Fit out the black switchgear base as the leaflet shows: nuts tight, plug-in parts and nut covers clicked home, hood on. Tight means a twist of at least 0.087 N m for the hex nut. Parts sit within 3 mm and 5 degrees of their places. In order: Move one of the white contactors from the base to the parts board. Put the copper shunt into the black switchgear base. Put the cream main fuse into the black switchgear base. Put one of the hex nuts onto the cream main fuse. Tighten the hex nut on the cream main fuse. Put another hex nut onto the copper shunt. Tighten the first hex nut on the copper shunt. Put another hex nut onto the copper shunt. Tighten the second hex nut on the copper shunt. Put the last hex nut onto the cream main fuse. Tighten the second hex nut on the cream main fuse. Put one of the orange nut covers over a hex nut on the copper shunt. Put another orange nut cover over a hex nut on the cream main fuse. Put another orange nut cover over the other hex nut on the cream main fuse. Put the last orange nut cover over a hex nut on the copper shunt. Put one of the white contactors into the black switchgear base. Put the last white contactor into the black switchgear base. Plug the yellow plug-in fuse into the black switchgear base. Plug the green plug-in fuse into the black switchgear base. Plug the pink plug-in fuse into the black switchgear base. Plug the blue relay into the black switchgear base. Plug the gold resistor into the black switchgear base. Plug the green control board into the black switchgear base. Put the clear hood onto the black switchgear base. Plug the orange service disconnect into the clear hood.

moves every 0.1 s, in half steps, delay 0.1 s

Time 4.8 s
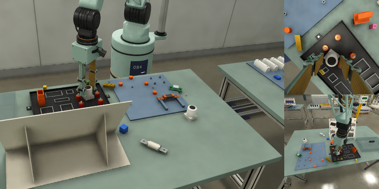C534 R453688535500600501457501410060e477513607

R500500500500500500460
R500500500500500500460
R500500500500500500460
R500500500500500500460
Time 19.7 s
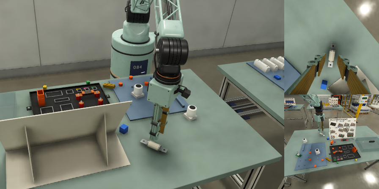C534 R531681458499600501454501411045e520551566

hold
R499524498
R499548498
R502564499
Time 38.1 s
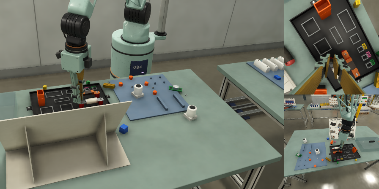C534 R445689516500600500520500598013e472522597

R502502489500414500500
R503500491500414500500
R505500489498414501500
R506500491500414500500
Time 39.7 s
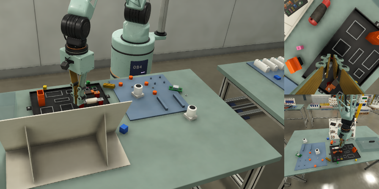C534 R446689513501600499420501561009e472524595

R494500509501588502500
R495500511503588501500
R498500511502586499500
R500500510502584499500
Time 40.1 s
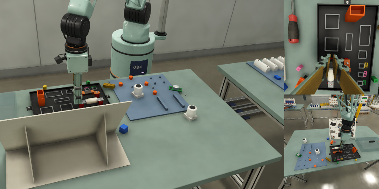C534 R445689515500600499480501598009e472523596

R501500509502584499500
R502500511502584499500
R504500509502584499514
R505500507502566499504
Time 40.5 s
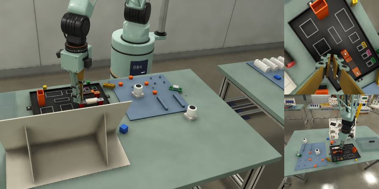C534 R445689517500600499539501592009e472522597

R502500503502538499500
R499500498500494500500
R498500494500450500500
R496500491500422500500
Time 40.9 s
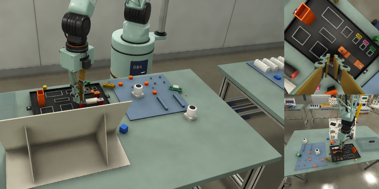C534 R445689517500600499553501585013e472522597

R498500489500414500500
R499500491500414500500
R500500490500414500500
R502500489500414500500
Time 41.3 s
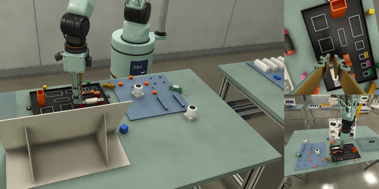C534 R445689515500600500495500600013e472523596

R502500489500414500500
R505500489500414500500
R506500491500412500500
R507500493498412501500
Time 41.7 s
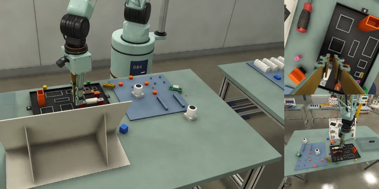C534 R446689513501600500437500578013e472524595

R508500494498412501500
R509500496500412500500
R509500496500426500487
R506500498500456500500
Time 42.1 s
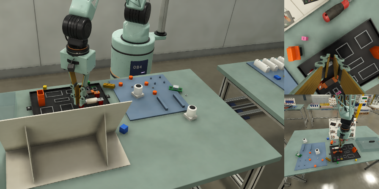C534 R447689512500600500403500526013e473524594

R500500500500500500500
R494500502500546500500
R491500504500576500500
R489500505500588500500
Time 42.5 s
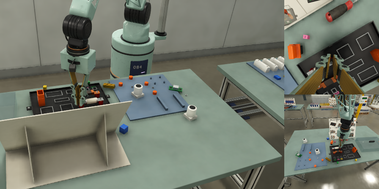C534 R447689512500600500406500534009e473524594

R490500507500590500500
R491500508500588500500
R494500509501588502500
R495500511503588501500
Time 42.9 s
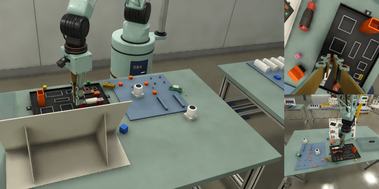C534 R445689514501600499445501584009e472524595

R497500509503586501500
R498500511503586501500
R500500510503584501500
R502500511502584499500
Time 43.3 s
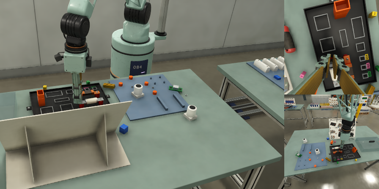C534 R445689516500600499505501600009e472523596

R504500509502584499500
R504500509502576499514
R503500505502548499504
R501500502502522499500
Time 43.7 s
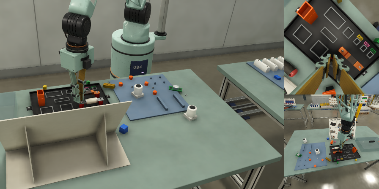C534 R445689518500600499557501582012e472522597

hold
hold
hold
hold
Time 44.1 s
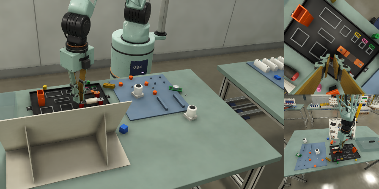C534 R445689518500600500561500579013e472522597

hold
R498500497500466500500
R495500493500432500500
R496500491500416500500
R498500489500416500500
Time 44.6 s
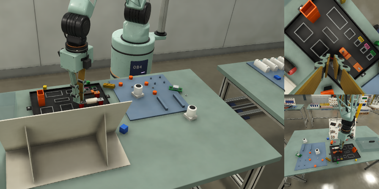C534 R445689517500600500541500591013e472522597

R499500488500414500500
R502500489498414501500
R502500489498414501500
R503500491500414500500
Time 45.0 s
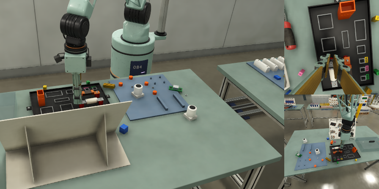C534 R445689515500600500481500598013e472523596

R505500489500412500500
R507500493500412500500
R508500494500412500500
R508500494500412500500
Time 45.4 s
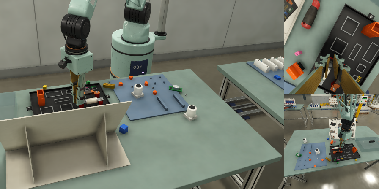C534 R446689513500600500432500574013e473524595

R511500495500414500487
R508500497499438498500
R503500498499470498500
R497500502500518500500
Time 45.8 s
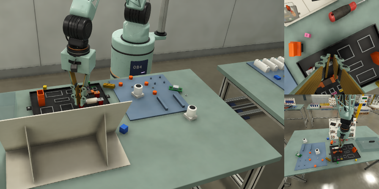C534 R448689512500600500402500517010e474524594

R492500503500560500500
R491500504500584500500
R490500507500590500500
R490500507501590502500
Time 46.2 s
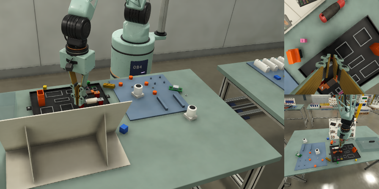C534 R447689512501600500412501547009e473524594

R491500508501588502500
R494500509503588501500
R495500511503588501500
R498500511502586499500
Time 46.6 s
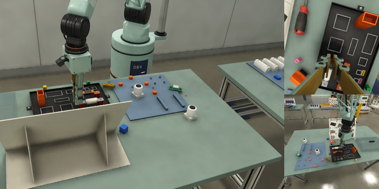C534 R445689514500600499458501591009e472523595

R500498510500584500500
R500498510501584502500
R502500511503586501500
R504500509502584499514
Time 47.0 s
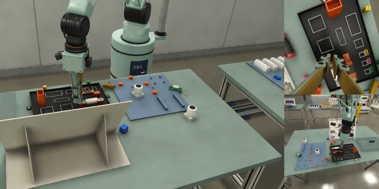C534 R445689516500600499518501598009e472522597

R505500507501566497504
R503500505501536497500
R500502500502492499500
R498502494500450500500
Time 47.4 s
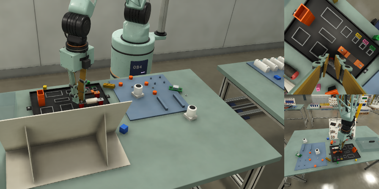C534 R445689518500600499560500580019e472522598

R498500489500422500500
R498500489500414500500
R498502489500414500500
R500500490500416500500
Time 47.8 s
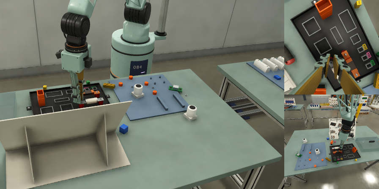C534 R445689516500600500518500598013e472523597

R502500489500414500500
R502500489500412500500
R503500491498412501500
R506500491498412501500
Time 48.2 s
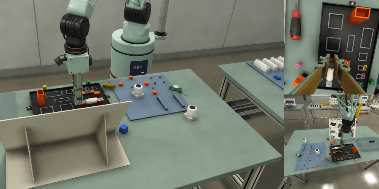C534 R445689514500600500457500590013e472524595

R510500493500412500500
R508500494500412500500
R509500496500414500500
R509500496500428500487
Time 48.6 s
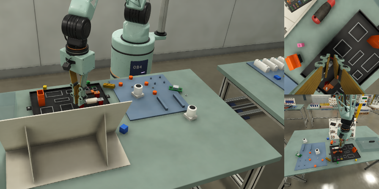C534 R447689512500600500412500547013e473524594

R506500498500456500500
R500500500500498500500
R494500502499544498500
R489500502499576498500
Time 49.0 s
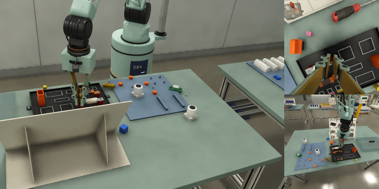C534 R448689512500600500401500517010e474524594

R489500505500588500500
R490500507501590502500
R491500508501590502500
R494500509501588502500
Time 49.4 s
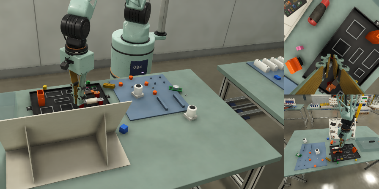C534 R446689513501600500427501568009e472524595

R494500509503586501500
R497500509502586499500
R498500511502586499500
R500500510501586502500
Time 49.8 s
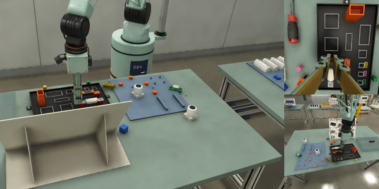C534 R445689515501600500481501598009e472523596

R501500509503584501500
R504500509502584499500
R503500508501576497514
R503500505500550500504
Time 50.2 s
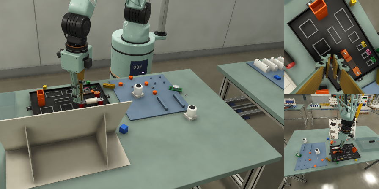C534 R445689517500600500534500594009e472522597

R501500502503522501500
hold
R500500500502500499500
hold
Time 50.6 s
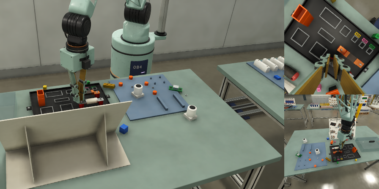C534 R445689518500600500561500579013e472522597

hold
hold
hold
R498500497500466500500
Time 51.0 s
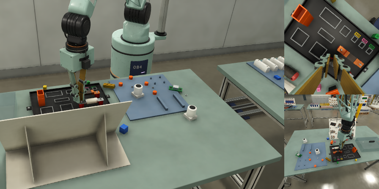C534 R445689518500600500561500579013e472522597

R497500492500432500500
R496502491500416500500
R498502489500416500500
R498500489498414501500
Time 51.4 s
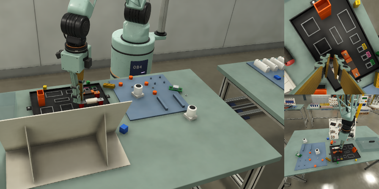C534 R445689516500600500520500598013e472523596

R501500487498414501500
R503500491500414500500
R505500489500414500500
R506500491500412500500
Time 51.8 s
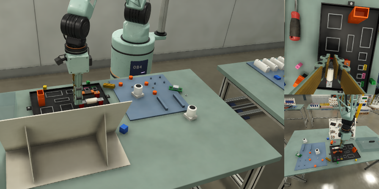C534 R445689514500600500459500591013e472523595

R506500491500412500500
R507500493500412500500
R508500494499412498500
R511500495499414498487
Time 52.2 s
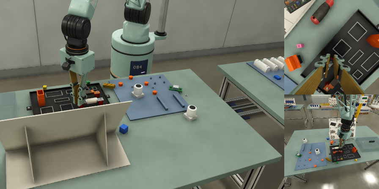C534 R447689512500600500413500549013e473524594

R508500497500438500500
R504500499498470501500
R498500501498518501500
R492500503500560500500
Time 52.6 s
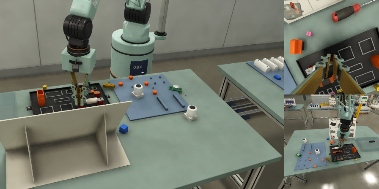C534 R448689512500600500401500515009e474524594

R491500504502584499500
R490500507500590500500
R490500507500588500500
R491500508501588502500
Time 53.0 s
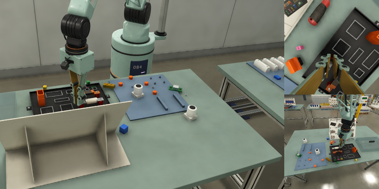C534 R446689513501600499426501567009e472524595

R494500509503588501500
R495500511503588501500
R497500509503586501500
R500500510502584499500
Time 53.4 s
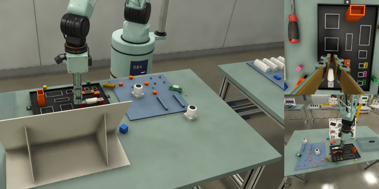C534 R445689515501600499480501598009e472523596

R501500509503584501500
R502500511500584500500
R504500509502584499515
R503500508502566499504
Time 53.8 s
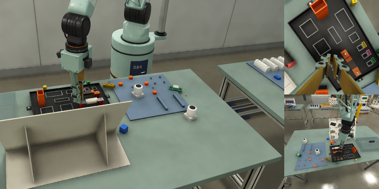C534 R445689517500600499533501595009e472522597

R502500503502538499500
R500500500502492499500
R498500494502448499500
R496500491500422500500
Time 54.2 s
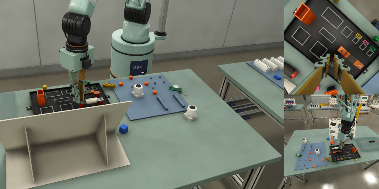C534 R445689517500600500553500585013e472522597

R498500489500416500500
R499500491500414500500
R499502488500414500500
R500500490500414500500
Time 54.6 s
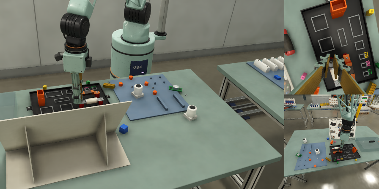C534 R445689516500600500503500600013e472523596

R502500489500414500500
R506500491498412501500
R506500491498412501500
R509500492500412500500
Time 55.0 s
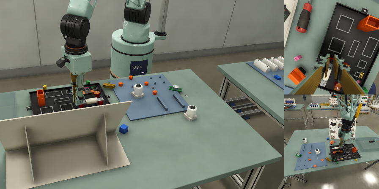C534 R445689513500600500437500578013e472524595

R510500493500412500500
R509500496500414500500
R508500497500428500487
R505500497500456500500
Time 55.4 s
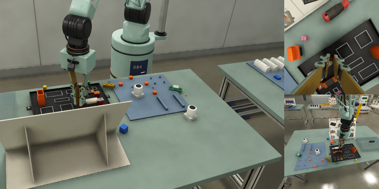C534 R447689512500600500404500526013e473524594

R502500499499498498500
R495500503499544498500
R491500504500576500500
R490500507501588502500
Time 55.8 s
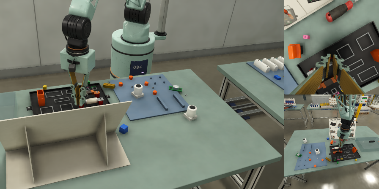C534 R447689512501600500406501534009e473524594

R490500507501590502500
R491500508501588502500
R494500509503588501500
R495500511502588499500
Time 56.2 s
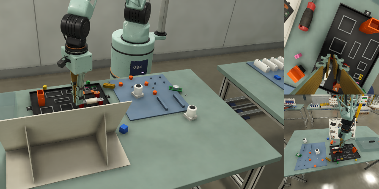C534 R445689514500600499445501583009e472524595

R498500511500588500500
R500500510501586502500
R500500510503584501500
R502500511503584498500
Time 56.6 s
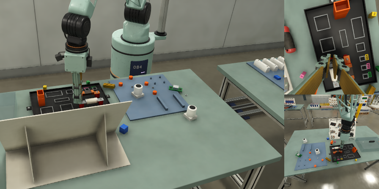C534 R445689516499600499504501600009e472522597

R504500509501584497500
R506500508502576499515
R503500505502548499504
R501500502502522499500
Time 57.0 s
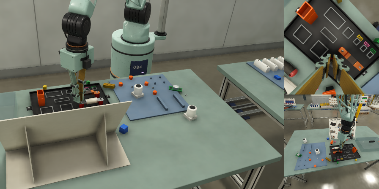C534 R445689518500600499557501582013e472522597

hold
hold
hold
hold
R499500496500466500500
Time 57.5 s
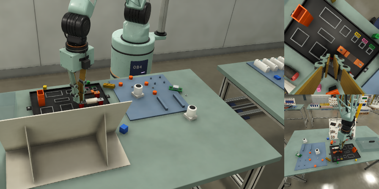C534 R445689518500600500561500579013e472522597

R497500492500432500500
R496500491500416500500
R498500489500414500500
R499500488498414501500
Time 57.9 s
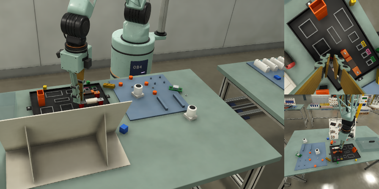C534 R445689517501600500527500596013e472523597

R500500490498414501500
R503500491500414500500
R504500488500414500500
R505500489500412500500
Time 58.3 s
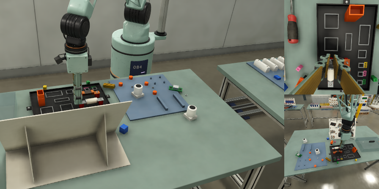C534 R445689514500600500466500594013e472523595

R507500493500412500500
R508500494500412500500
R508500494498414501500
R508500494497416499487
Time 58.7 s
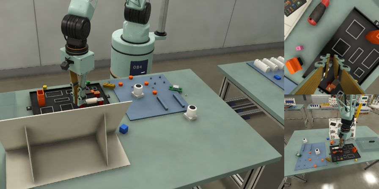C534 R446689513500600501417500555013e473524594

R508500497500438500500
R504500499500470500500
R498500501500518500500
R492500503499560498500
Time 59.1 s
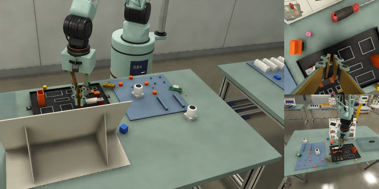C534 R448689512500600500401500515010e474524594

R489500505500584500500
R490500507500588500500
R491500508501588502500
R494500509503588501500
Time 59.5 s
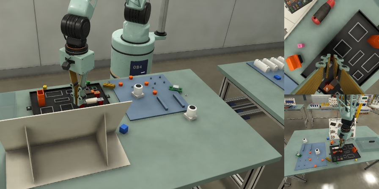C534 R446689513501600499421501561009e472524595

R494500509503588501500
R495500511503586501500
R498500511503586501500
R500500510502584499500
